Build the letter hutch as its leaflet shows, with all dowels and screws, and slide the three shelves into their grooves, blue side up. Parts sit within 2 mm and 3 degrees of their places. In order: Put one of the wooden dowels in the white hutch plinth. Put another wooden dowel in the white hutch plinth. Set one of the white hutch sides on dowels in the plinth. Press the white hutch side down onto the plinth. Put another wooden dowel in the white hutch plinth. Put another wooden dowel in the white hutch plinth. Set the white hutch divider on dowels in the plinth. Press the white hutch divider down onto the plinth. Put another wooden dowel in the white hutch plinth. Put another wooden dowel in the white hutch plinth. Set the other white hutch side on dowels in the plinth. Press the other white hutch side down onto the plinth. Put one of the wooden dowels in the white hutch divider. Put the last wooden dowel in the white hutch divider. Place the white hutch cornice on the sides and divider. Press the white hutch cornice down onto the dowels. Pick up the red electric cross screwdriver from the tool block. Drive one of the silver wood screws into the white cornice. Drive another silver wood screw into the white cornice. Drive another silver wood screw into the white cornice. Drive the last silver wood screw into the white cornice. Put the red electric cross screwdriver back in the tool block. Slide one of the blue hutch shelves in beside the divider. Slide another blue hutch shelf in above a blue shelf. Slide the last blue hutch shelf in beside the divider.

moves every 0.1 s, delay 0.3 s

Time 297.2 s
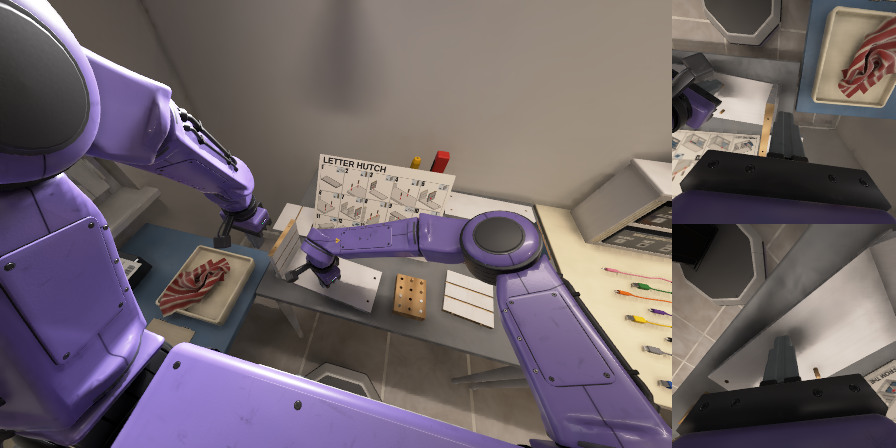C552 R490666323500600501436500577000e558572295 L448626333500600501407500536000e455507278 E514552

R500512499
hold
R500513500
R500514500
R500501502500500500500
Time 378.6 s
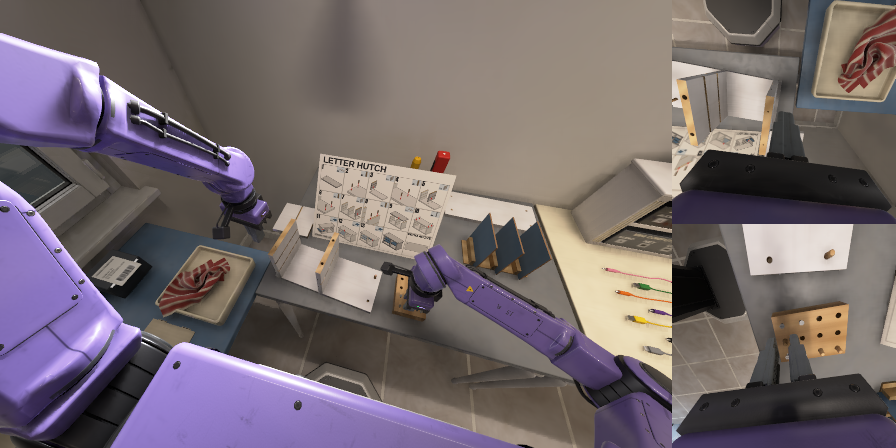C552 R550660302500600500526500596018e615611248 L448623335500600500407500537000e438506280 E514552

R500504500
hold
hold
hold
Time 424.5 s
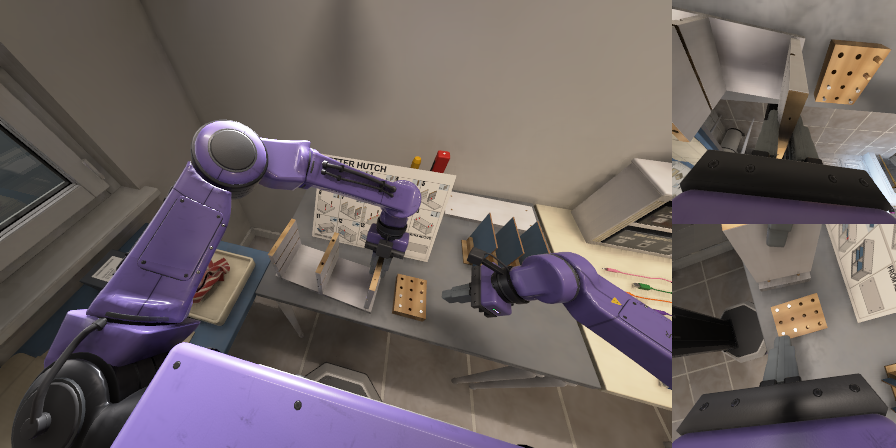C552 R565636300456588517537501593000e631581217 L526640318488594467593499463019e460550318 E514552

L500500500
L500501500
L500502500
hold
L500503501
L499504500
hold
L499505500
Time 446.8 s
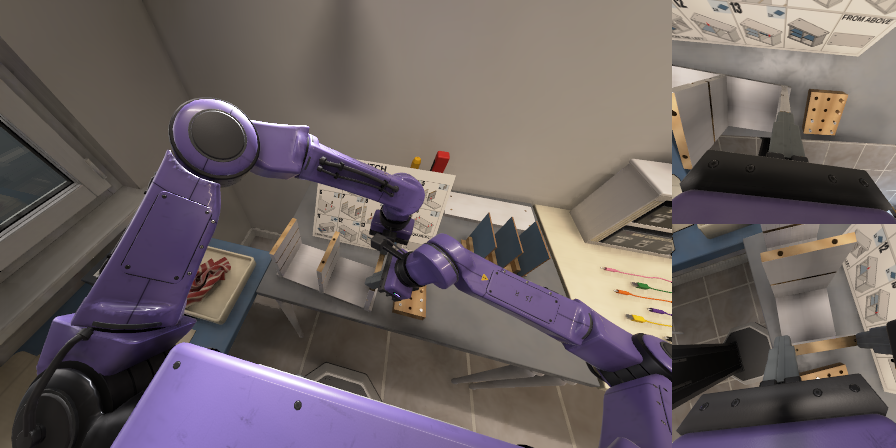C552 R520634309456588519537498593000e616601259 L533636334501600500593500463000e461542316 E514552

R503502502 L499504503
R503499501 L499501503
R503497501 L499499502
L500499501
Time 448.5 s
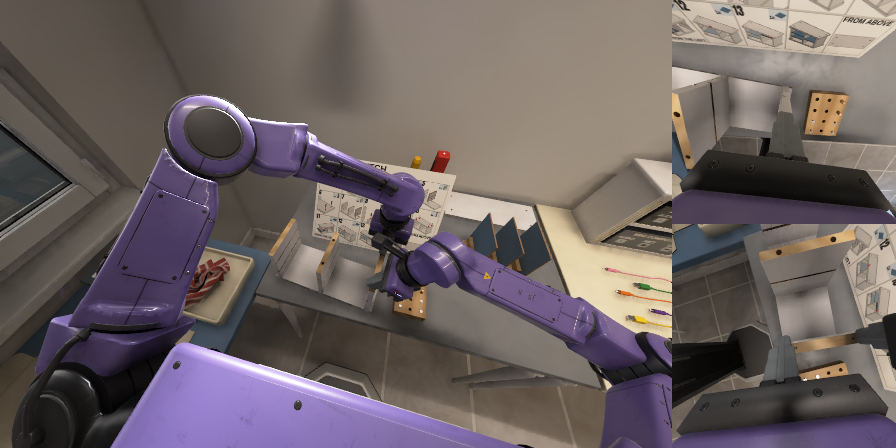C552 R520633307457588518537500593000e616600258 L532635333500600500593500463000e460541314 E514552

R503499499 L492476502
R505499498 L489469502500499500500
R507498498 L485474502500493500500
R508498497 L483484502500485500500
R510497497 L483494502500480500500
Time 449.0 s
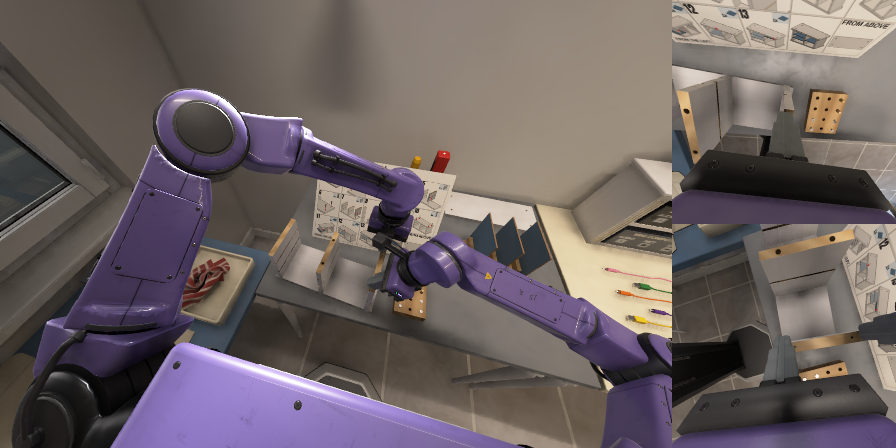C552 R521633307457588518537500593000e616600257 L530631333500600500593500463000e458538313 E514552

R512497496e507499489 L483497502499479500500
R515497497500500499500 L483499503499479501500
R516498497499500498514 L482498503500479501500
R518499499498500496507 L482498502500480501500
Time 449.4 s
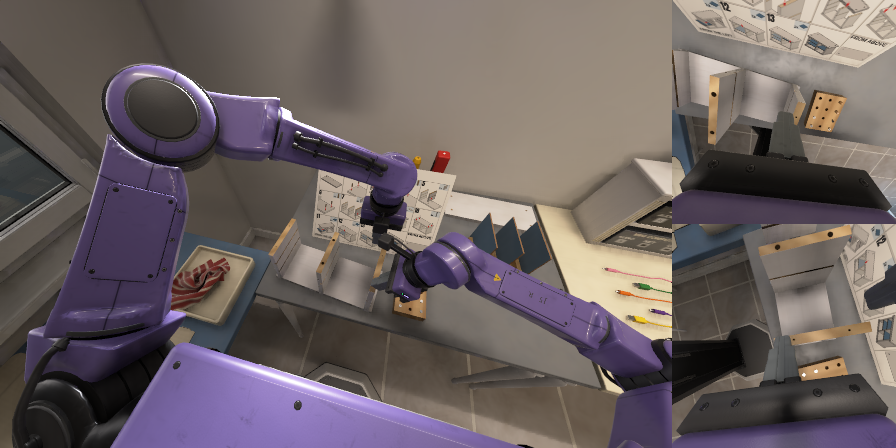C552 R524632306457588518537500593000e619599254 L524624334500600501598500481000e452531310 E514552

R518500500498500494508 L482498502500480500500
R519501500497499493500 L482498501500479500500e489491495
R519502500497499493503 L481498501500479500500e489491494
R520503499497499493500 L482498501500479500500
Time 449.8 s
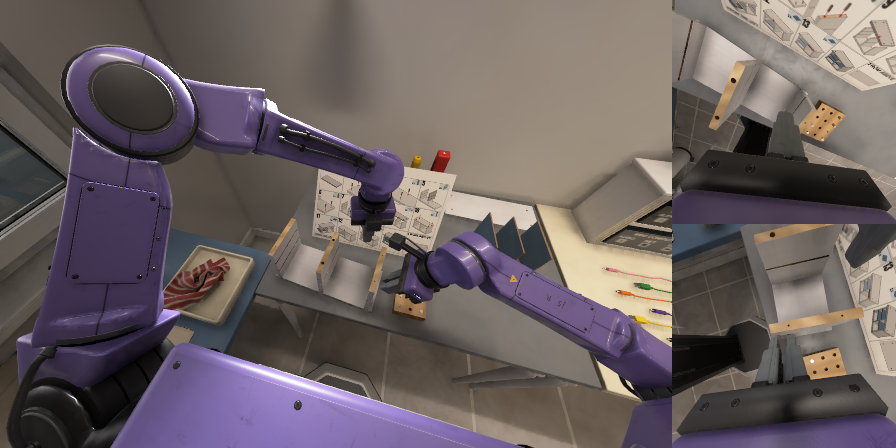C552 R529631305459589517537500593004e621597251 L518623335500600500600500505000e449528308 E514552

R520504499497500493503 L482498501500480500500
R520503500498500493500 L483498501500479500500
R520503501498500493503 L482498501500479501500
R519502500497499493500 L482498502500479501500
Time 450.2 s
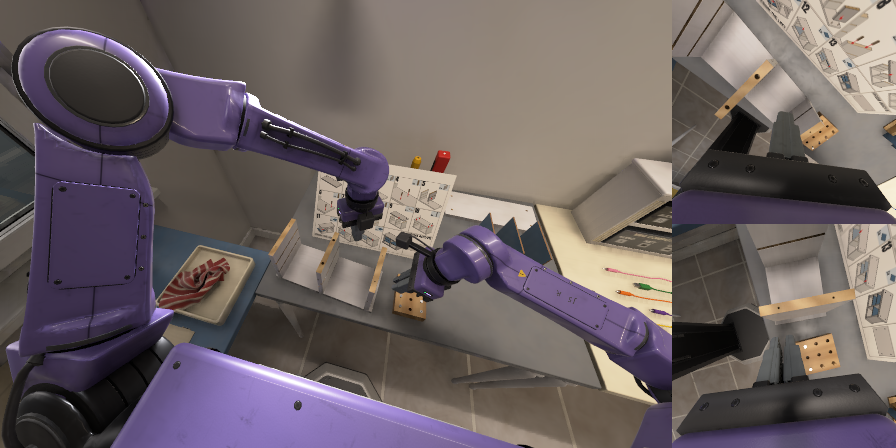C552 R537632305466593513536500593008e623593250 L511622336500600500595500531000e445524306 E514552

R519503500497499494503 L482498502500480500500
R519503500497500494500 L482498502500480500500
R518503501498500493500 L482498502499480500500
R517504503498499493500 L483498501499479500500
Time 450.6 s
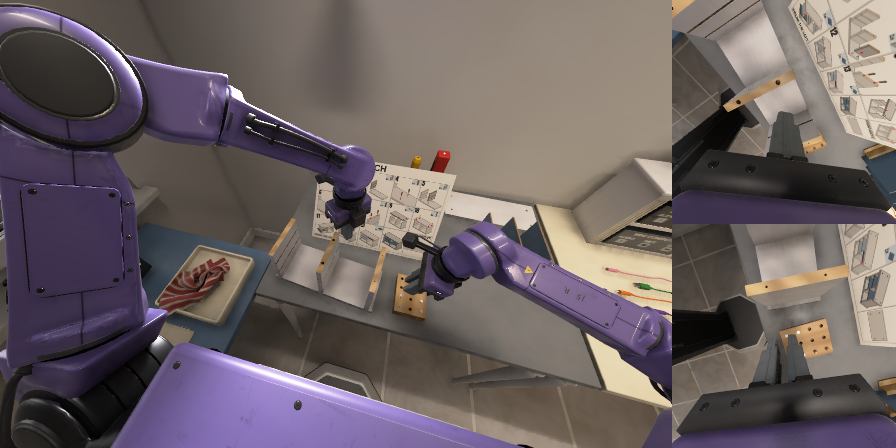C552 R544633305475596510536500593014e624590249 L505621336500600501583500556000e443521302 E514552

R515507505498499494500 L483498501500479500500
R512510507498499496500 L483499501500479500500
R510511508499499497500e497504503 L483498501500479501500
R509512510499498497500 L482499501500480501500
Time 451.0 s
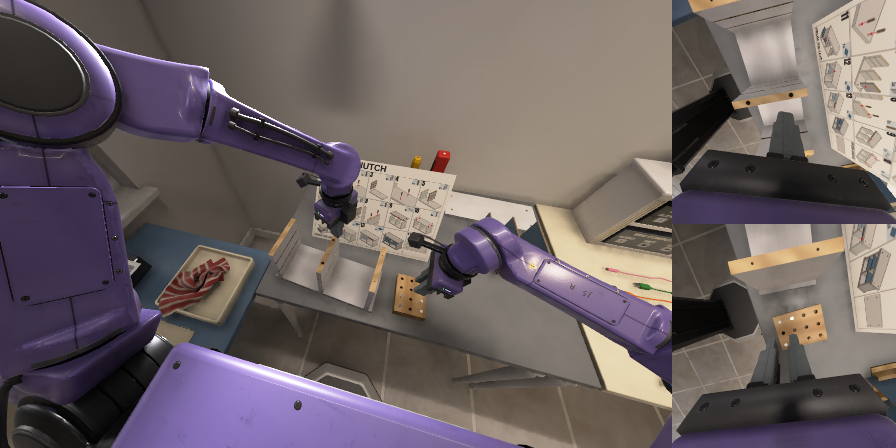C552 R552634306483598507535500594017e625587249 L497620337500600500563500578000e440517298 E514552

R508512511499498496500 L482499502500480500514
R508512511499498496500 L480500501500480500508
R508512511499498497500 L480500501500479500496
R508512511499498497500 L479501500500479500500
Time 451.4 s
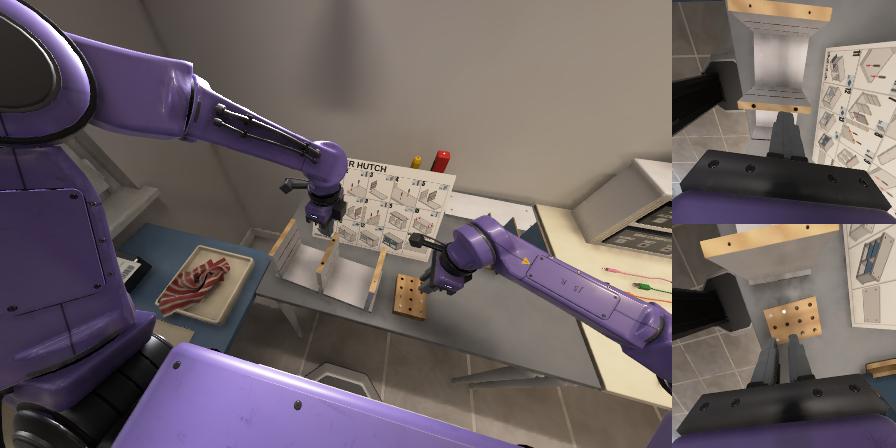C552 R555639309487599504533500594017e624589250 L491620337500600500540500592000e439514295 E514552

R509512511500499497500 L480500500500479500504
R509512511500499497500 L480500500500479500500
R508511512500498497500 L480500501500479501504
R508511511499498497500 L480501501500480500500
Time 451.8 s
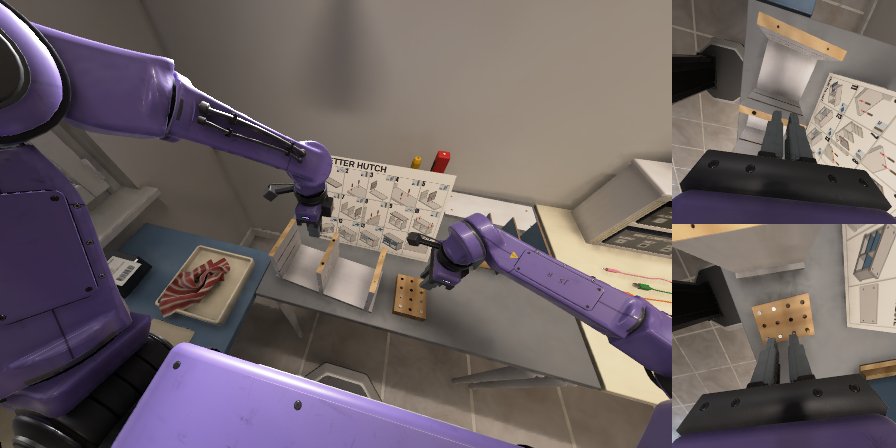C552 R559643313491600502531500595017e623589253 L483620338500600500514500599014e437512291 E514552

R509512511499498497500 L480501500500480500504
R509512511499499497500 L479500500499479500500
R508511510499498497500 L479500500500479501504
R507512508499499497500 L479500501500479500500
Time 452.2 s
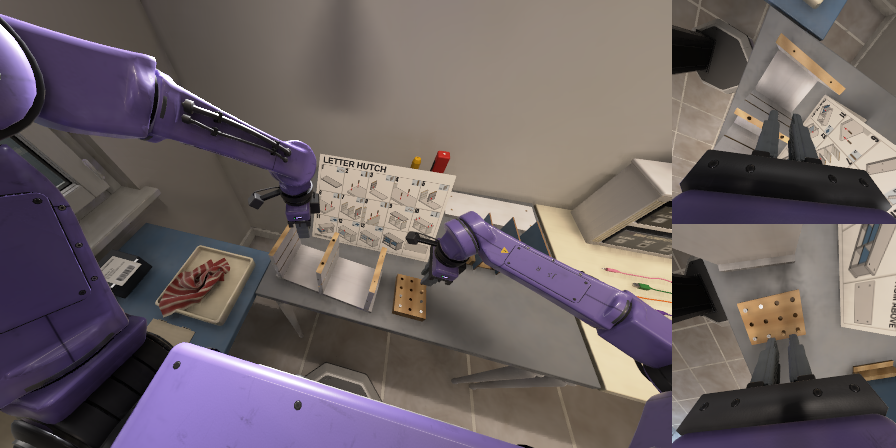C552 R562648317495600501529500596017e621590255 L476621338500600500487500599022e437510288 E514552

R505513507500499497500 L480500501500480500504
R503515505 L480500501500480500500
R502516503 L480501500500479500504
R501517502e497510500 L480501501500479500500
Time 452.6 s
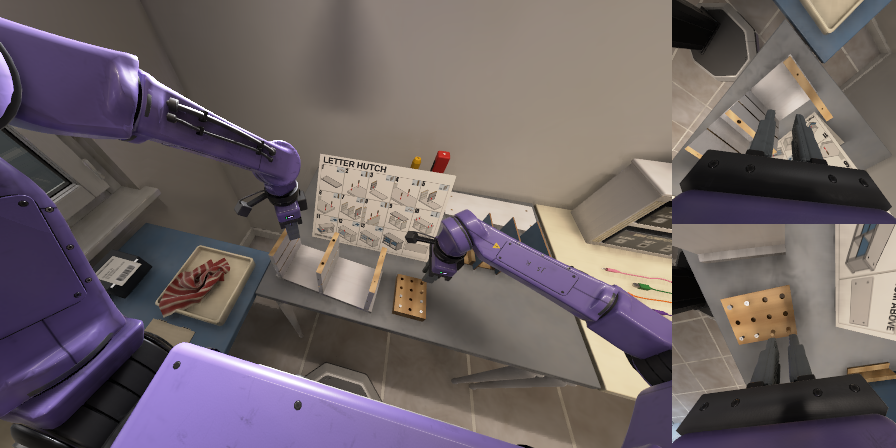C552 R565652321499600500527500596017e620591258 L468620338500600500461500592030e436509285 E514552

R500518500e497511499 L480500501500479500504
R500516500 L479500501500480501500
R500515500 L479500500500479501504
R500512500 L480500500500479500500
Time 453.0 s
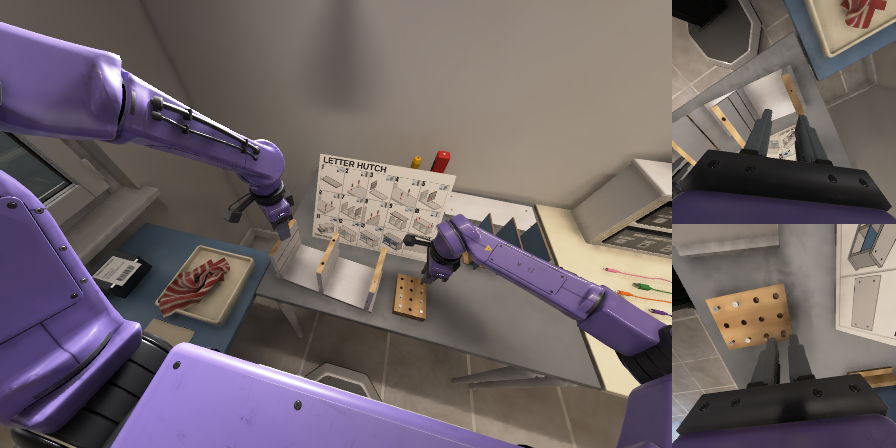C552 R565658322500600500527500596017e619594258 L461621339501600500438500578038e436508283 E514552

R500511500 L480500500500479500504
R500508500 L480500500500480500500
R500507500 L482500500500482500500
R500505500 L486500500500486500500
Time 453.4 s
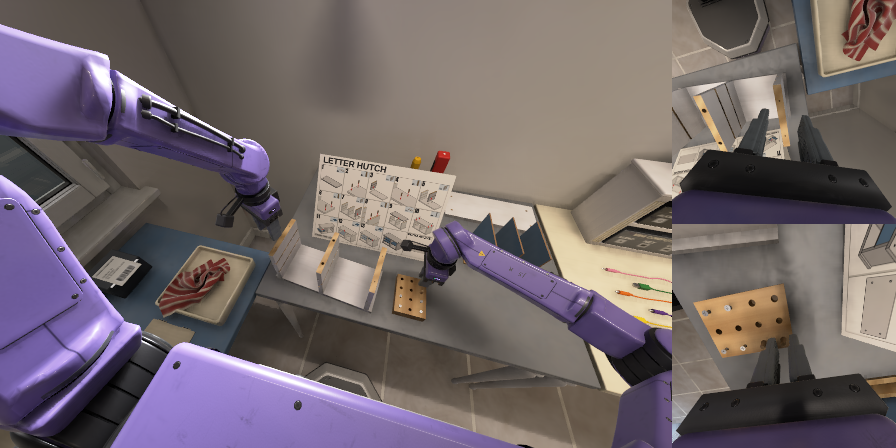C552 R565664322500600500527500596017e618596258 L453621339500600500419500559046e437507281 E514552

L491500500500490500500
R500502500 L495500500
hold
hold
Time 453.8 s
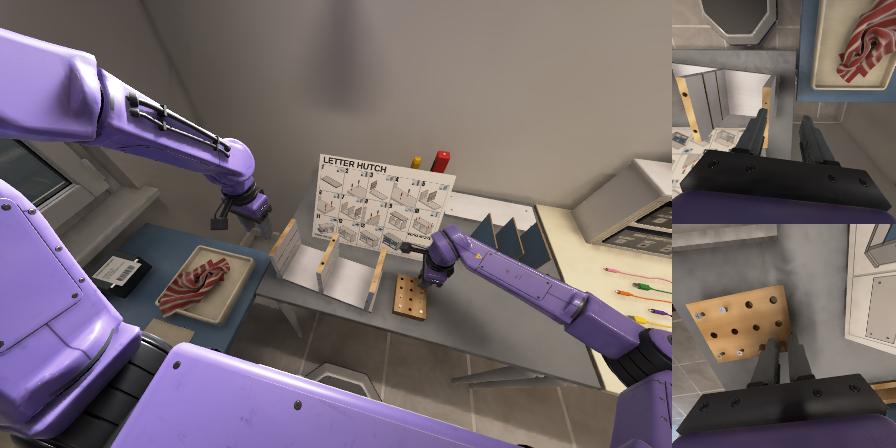C552 R566666322500600500527500596017e618597258 L448621339501600500409500541046e437507280 E514552

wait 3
R500499500
R500498500 L500499500
hold
hold
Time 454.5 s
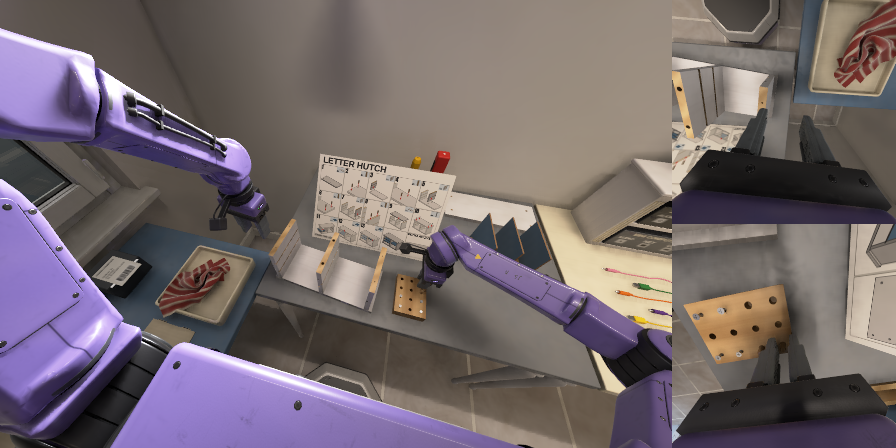C552 R565667322500600500527500596017e618597258 L446621339500600500407500537046e437507280 E514552

hold
R500500499
hold
R499500499
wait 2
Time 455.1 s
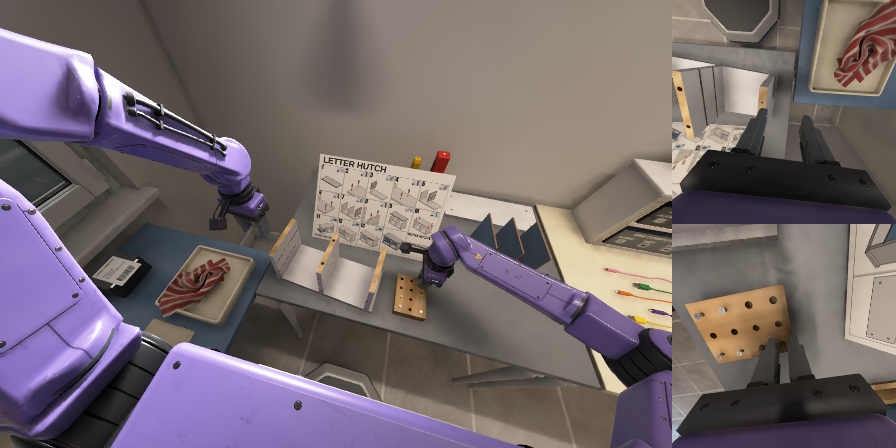C552 R565666322500600500527500596017e618596258 L446621339500600500407500537046e437506280 E514552

R500500499500500500483
hold
hold
hold
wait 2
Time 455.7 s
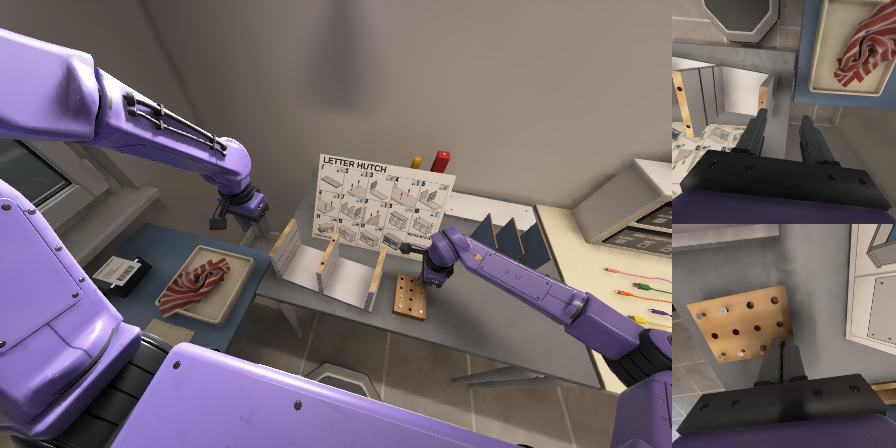C552 R565666322500600500527500596006e618597258 L446621339500600500407500537046e437507280 E514552

R500494501
R501487501
R500475500
R499466499500499500500 L500500500
R496462499500493500500e503485503
R494463499499487500500e501486505
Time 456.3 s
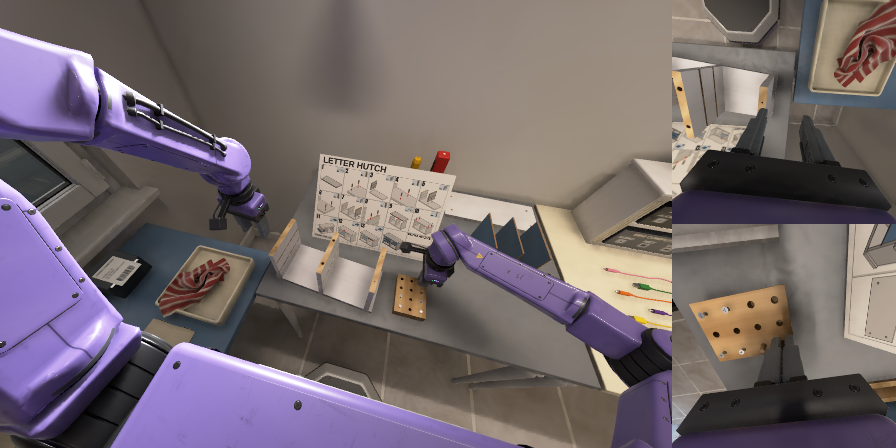C552 R565664322500600500527500596006e618596258 L446621339500600500407500537046e437506280 E514552

R492467500499483500500
R491470500500481500500
R490473499500481500500
R490473498500481500500
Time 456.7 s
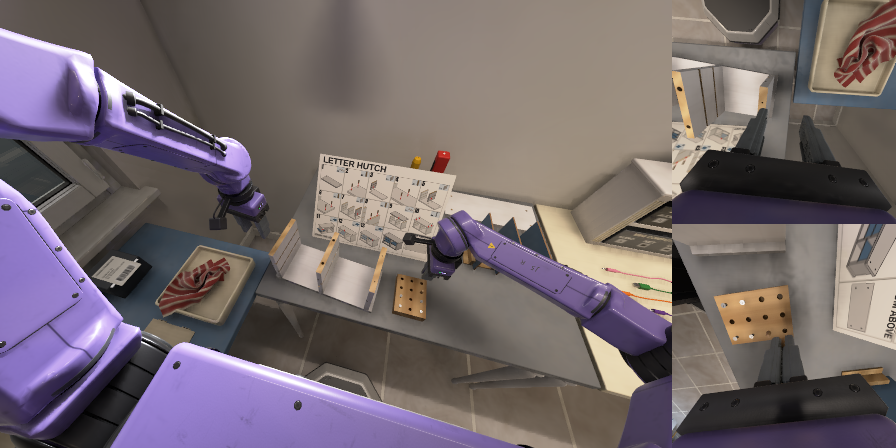C552 R564651322500600501520499598006e620590258 L446620339500600500407500537046e437506280 E514552

R490472499499481500500
R491472500500480500500
R491472500500480500500
R490473500500481500500
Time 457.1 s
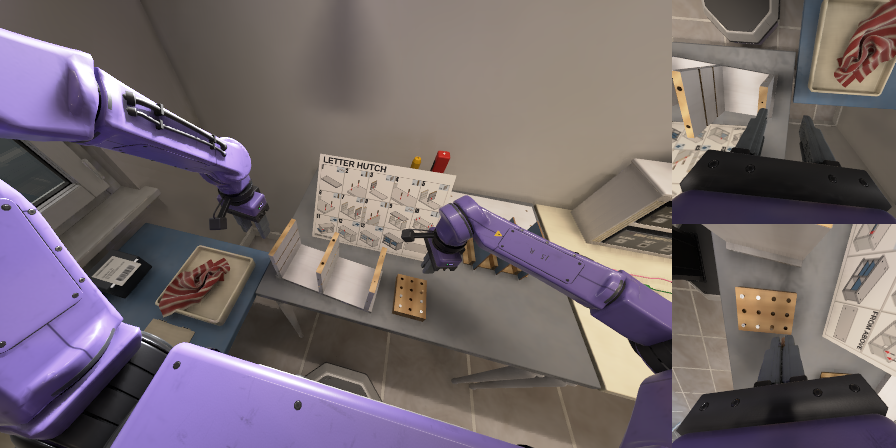C552 R560639321500600501492499600006e619583261 L446621339500600500407500537046e437506280 E514552

R485476501499483500500
R478481505499484500500
R468488509500487500500e479495525
R459493514500490500500e473499530
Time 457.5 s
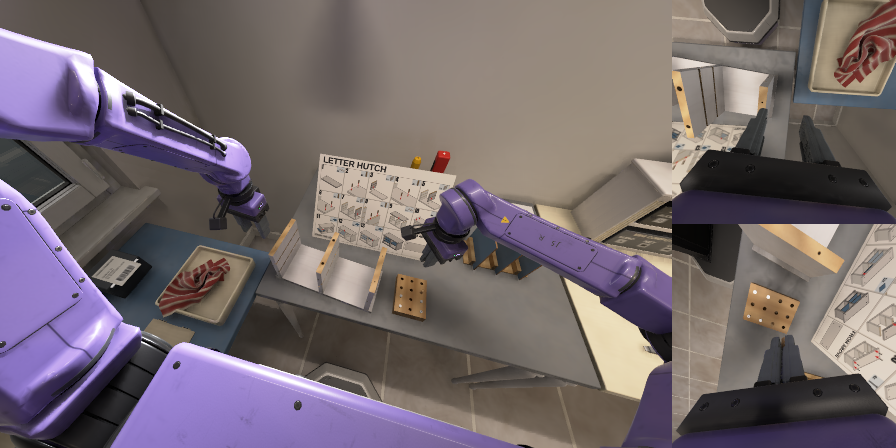C552 R557629321500600501468499595006e618577264 L446621339500600500407500537046e437506280 E514552

R454497516500492500500e467500533
R453499518501492500500e464499532
R452499518501492500500e462499529
R451498518501492501500
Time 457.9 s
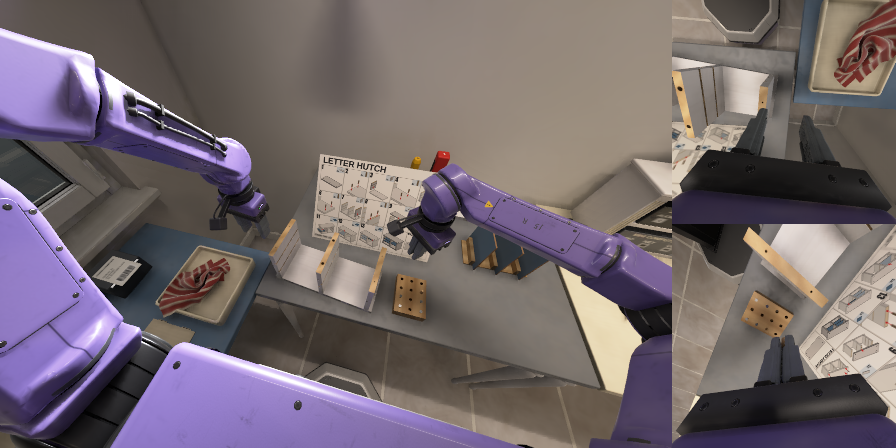C552 R546625324500600500454500589006e611576272 L446621339500600501407500537046e437507280 E514552

R452498518501493501500
R452500518501493501500
R453500518501493500500
R453502517501493500500
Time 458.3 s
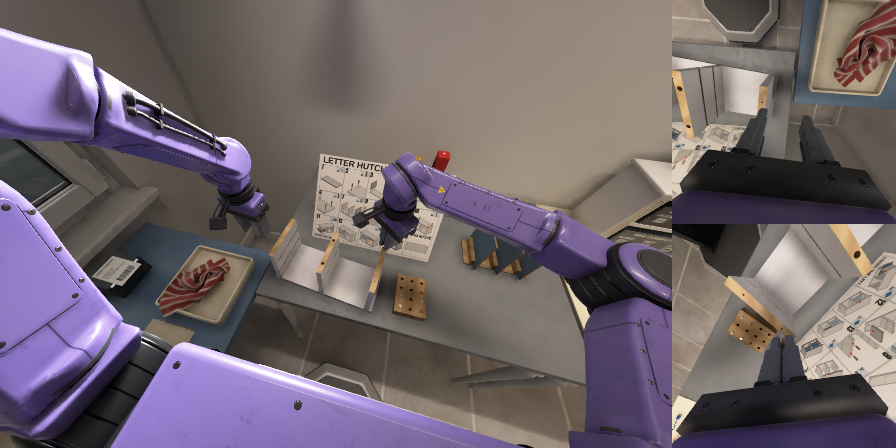C552 R527624332500600499444501583006e593575286 L446621339500600501407500537046e437507280 E514552

R454505515
R457509513
R467509510
R478508507
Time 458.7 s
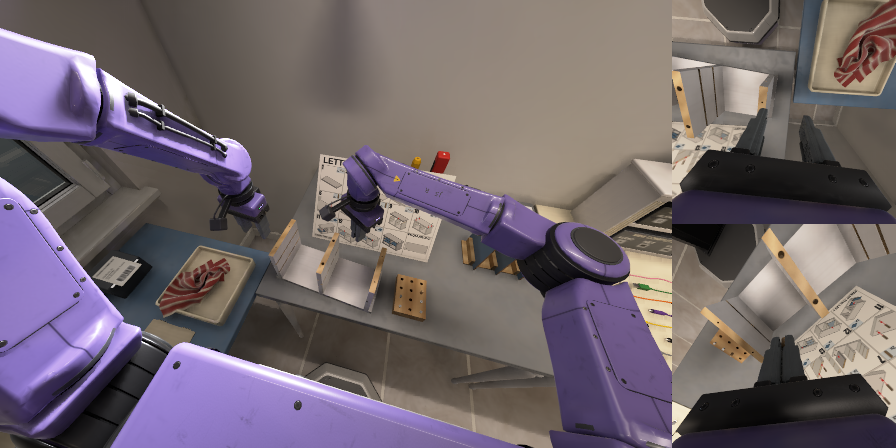C552 R509625338501600500437501577006e576573292 L446621339500600500407500537046e437507280 E514552

R489505504
hold
hold
hold
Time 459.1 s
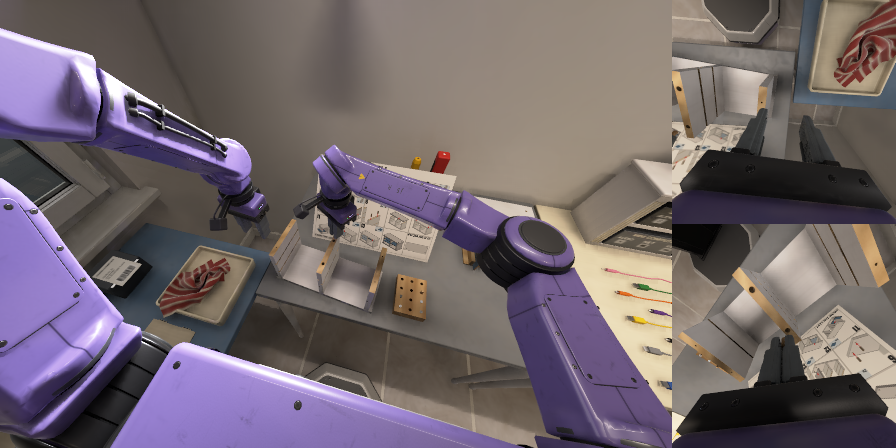C552 R498628342501600500436500577006e566575294 L446621339500600500407500537046e437507280 E514552

hold
R500502500e500505500
R500505500
R500507499
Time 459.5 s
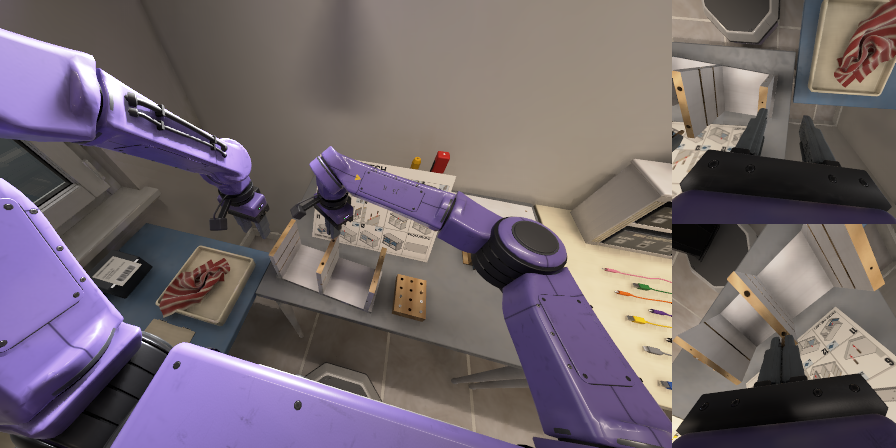C552 R497628342500600500436500577006e566575294 L446621339500600500407500537046e437507280 E514552

R500507500
hold
R500503500
hold
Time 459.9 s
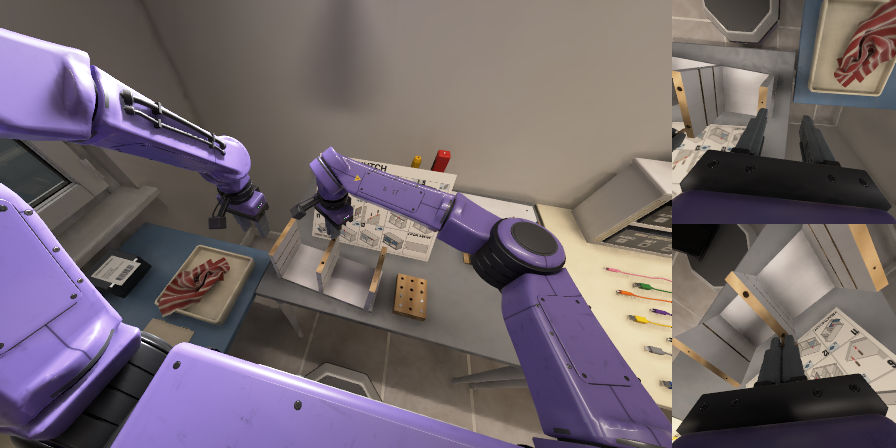C552 R497629342500600500436500577006e566576294 L446620339500600500407500537046e437506279 E514552

hold
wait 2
R500500500
R500501500
R500502500
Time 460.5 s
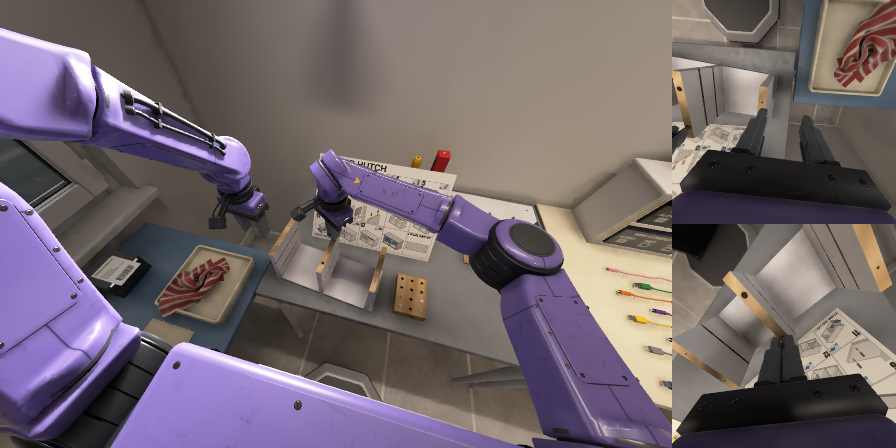C552 R497630342500600500436500577006e566576294 L446620339500600500407500537046e437506279 E514552

hold
R500502500
hold
R500502500
R500502500
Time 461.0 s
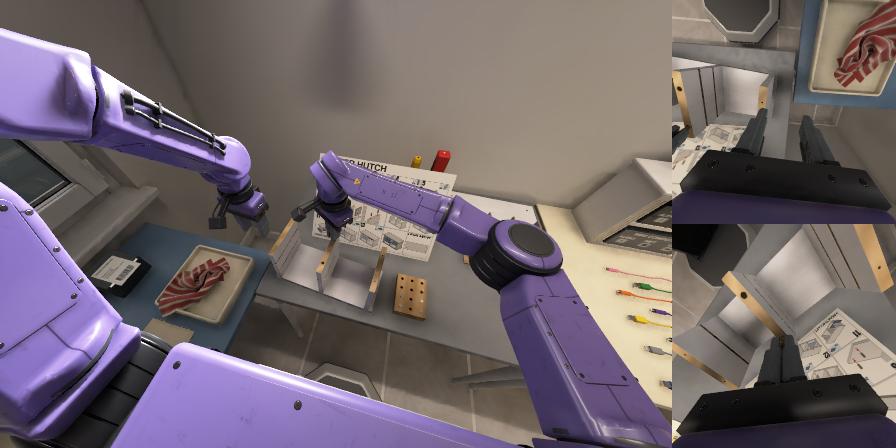C552 R497630342500600500436500577006e566576294 L446620339500600500407500537046e437506279 E514552

R500503500
hold
R500504501
hold
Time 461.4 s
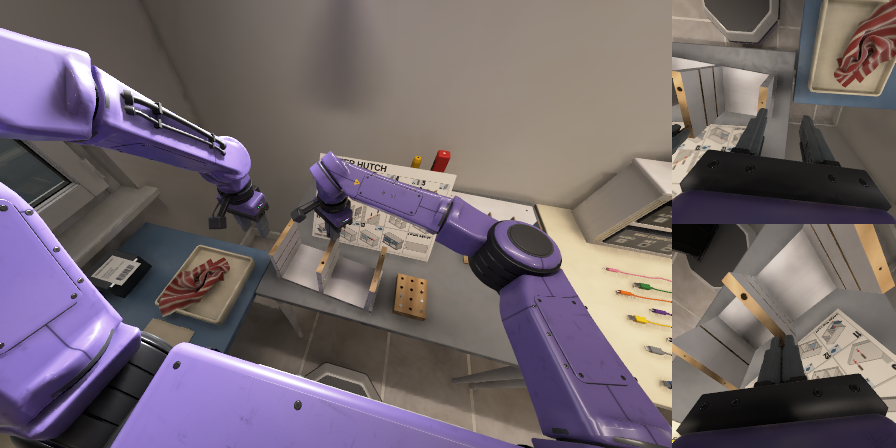C552 R497631342500600500436500577006e566577294 L446620339500600500407500537046e437506280 E514552

R500504501
R500504501
R500505501
R500505501
R500506501
R500506501
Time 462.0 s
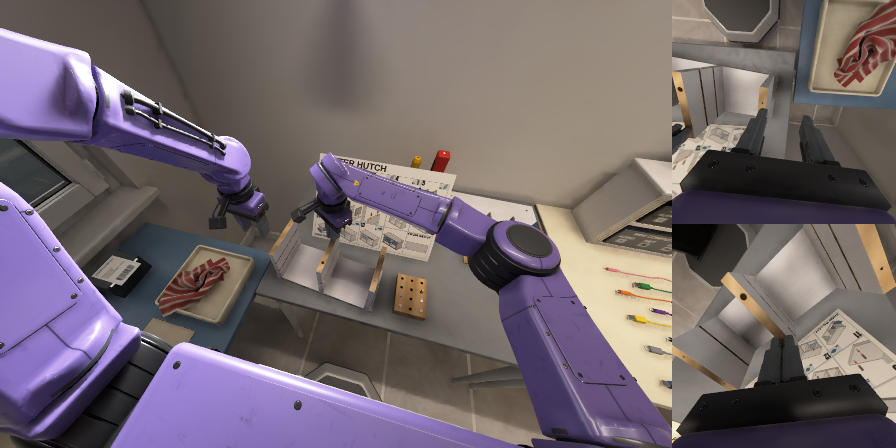C552 R497631342500600500436500577006e566577294 L446620339500600501407500537046e437506280 E514552

R500507501
hold
R500507501
R500507501
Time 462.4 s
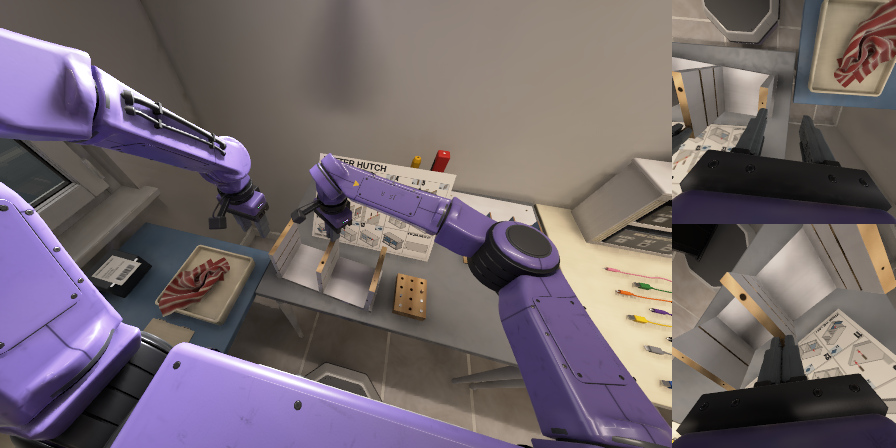C552 R497632342500600501436500577006e566577295 L446620339500600501407500537046e437506280 E514552

R500508501
R500509501
hold
R500509500
R500510500
R500511500
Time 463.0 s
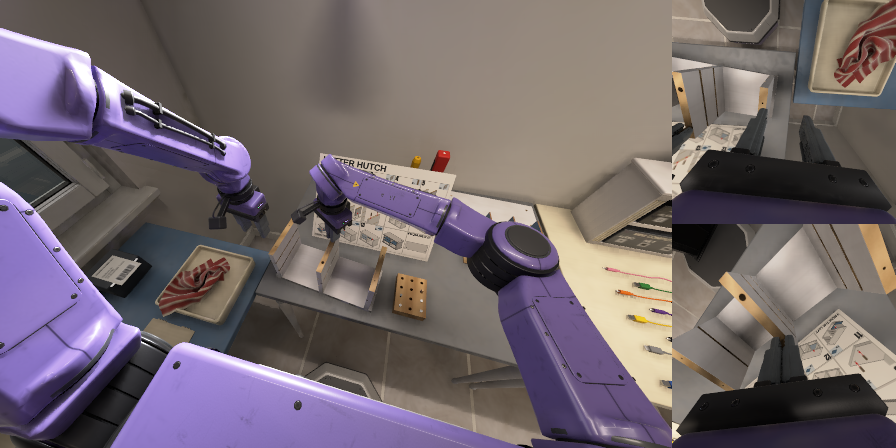C552 R497632342500600501436500577006e566578295 L446620339500600501407500537046e437506280 E514552

hold
R500509500
R500510500
hold
R500501502500500500500
R500501501499500500500
hold
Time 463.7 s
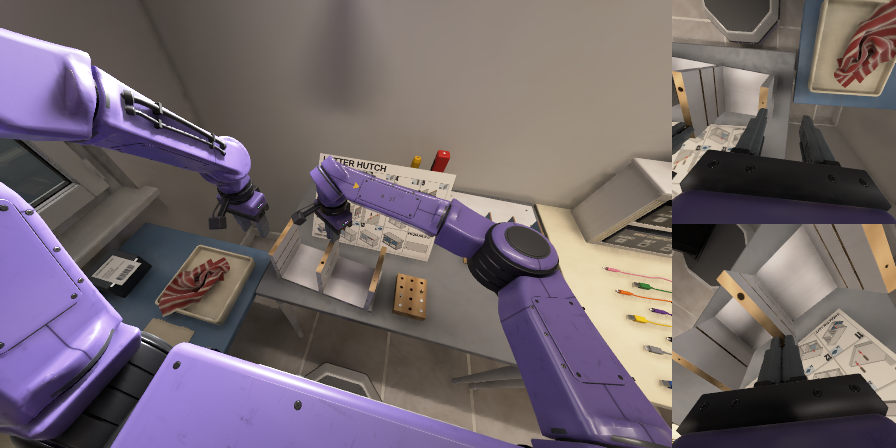C552 R497633343500600501436499577006e566578295 L446620339500600501407500537046e437506280 E514552

hold
hold
hold
R500501500500500500515
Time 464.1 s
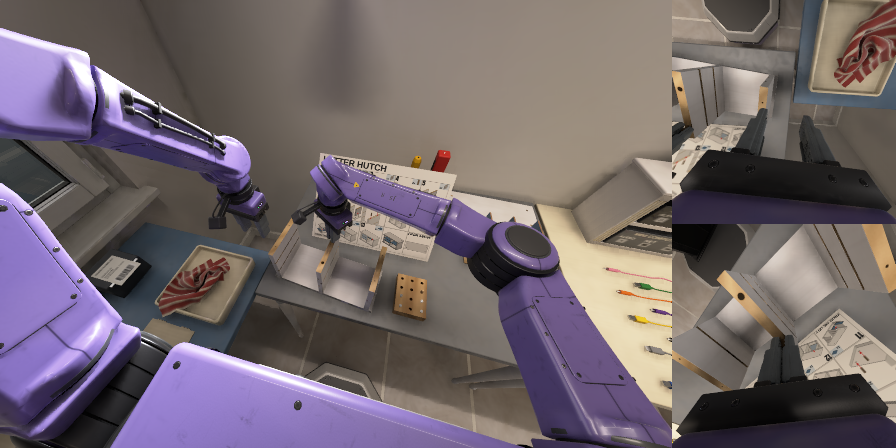C552 R497633342500600501437500577006e566578294 L446620339500600500407500537046e437506280 E514552

R500501499500500500512
hold
hold
hold
hold
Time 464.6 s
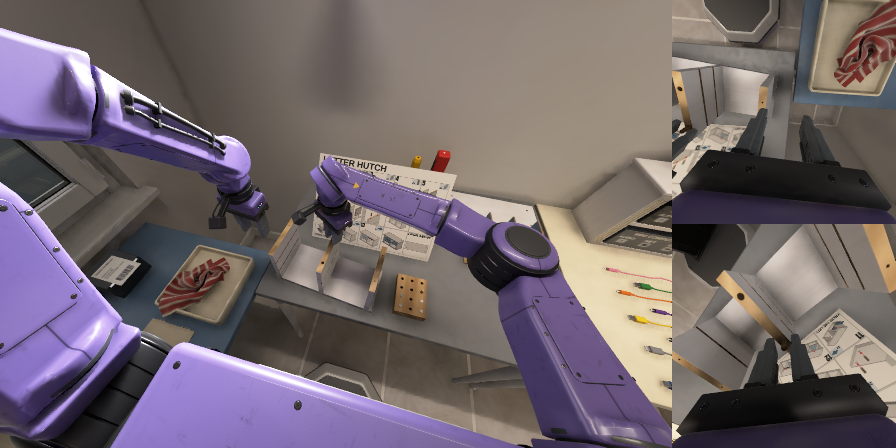C552 R497633342500600501437500577018e566578294 L446620339500600500407500537046e437506279 E514552

R500494500
R500486500
R502475499
R507470496
R520478491499503500500
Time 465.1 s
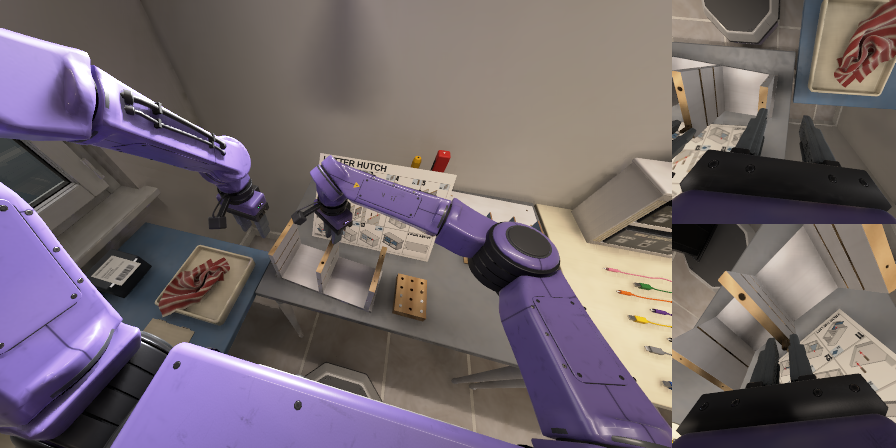C552 R497632342500600500437500577018e566578294 L446620339500600500407500537046e437506279 E514552

R534490486499505500500
R545499483499506500500
R548502482500506500500
R549503481500506500500e548507483
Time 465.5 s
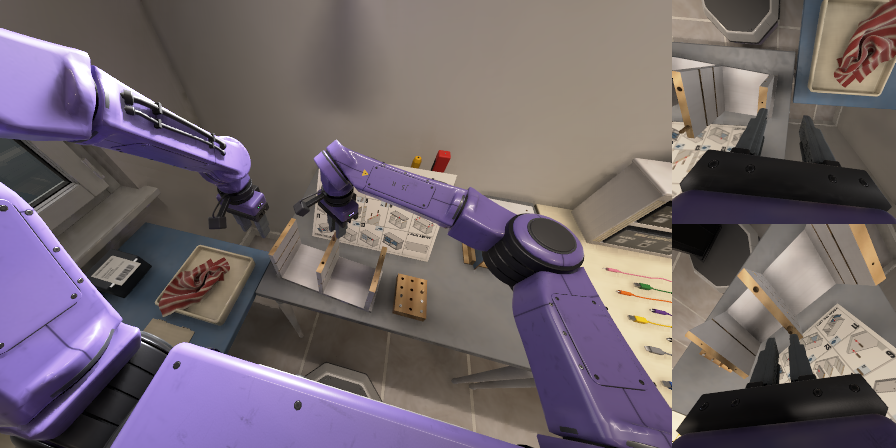C552 R503623339500600500439500579018e574572293 L446620339501600500407500537046e437506280 E514552

R548503481499507500500
R548502480499507500500
R548502480499507500500
R549503480499506500500
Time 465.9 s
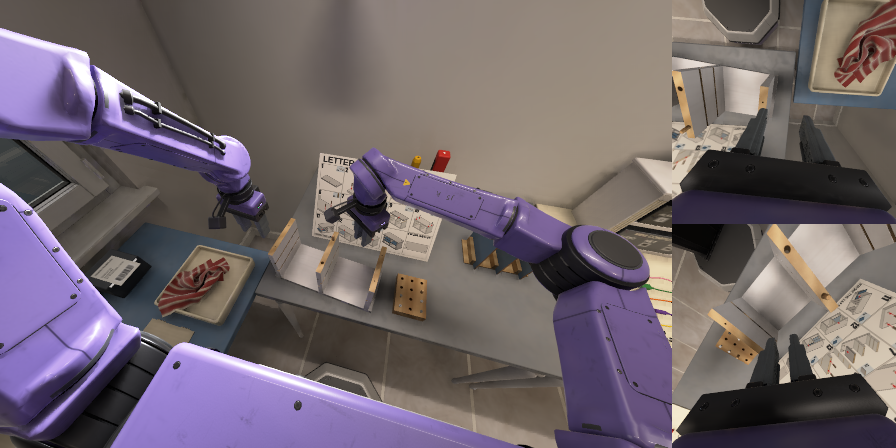C552 R521623332500600501445499584018e591574287 L446619339500600500407500537046e437506279 E514552

R550504480499506500500
R549503481499506499500
R546503482499507499500e532504466
R536507485499511499500
